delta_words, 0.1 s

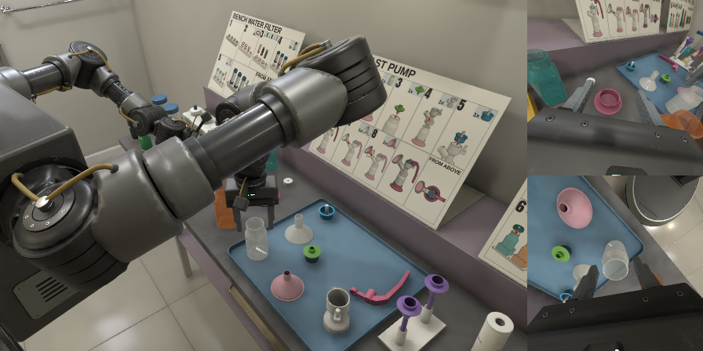R -56 606 644, 0 100 0, -100 0 -4, 61. L -92 588 874, 91 39 -15, -16 0 -99, 75. Base. Camera 710, -3 59 81, 100 6 0

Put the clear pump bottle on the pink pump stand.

R down 2 tipaway 0 L left 2 down 24 away 1 tipright 1 B500500500
